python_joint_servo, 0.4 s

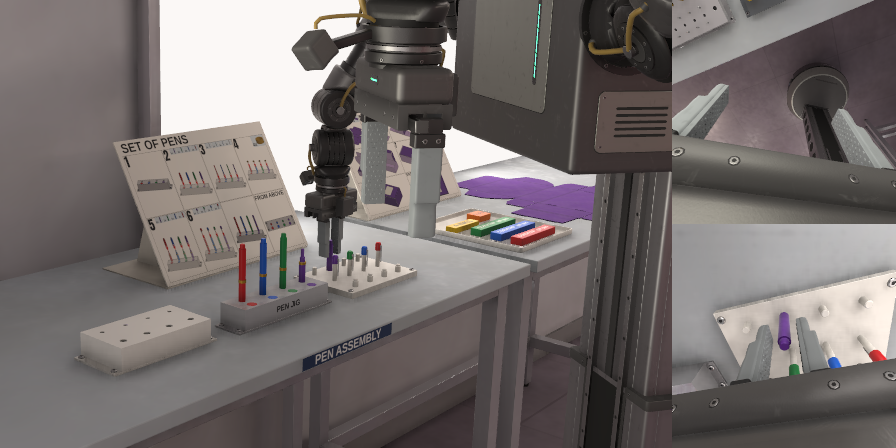R joints 64 95 -126 94 -28 -1 -36, 165 -670 916, 0 0 -100, -83 -56 0, 26. L joints -31 134 26 119 -60 25 148, 435 413 1271, 0 0 -100, 0 -100 0, 110. Torso joints 936. Base. Camera 730 1197 1465, -29 -93 -25, -96 29 3
right.servo_j([1.116, 1.652, -2.199, 1.635, -0.491, -0.026, -0.635])
right.gripper.move(0.026)
left.servo_j([-0.538, 2.334, 0.457, 2.078, -1.048, 0.443, 2.577])
left.gripper.move(0.110)
torso.move(0.936)
base.move(0.000, 0.000, 0.000)

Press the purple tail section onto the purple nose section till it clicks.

right.servo_j([1.117, 1.652, -2.199, 1.635, -0.493, -0.026, -0.634])
right.gripper.move(0.000)
left.servo_j([-0.539, 2.335, 0.457, 2.076, -1.048, 0.444, 2.577])
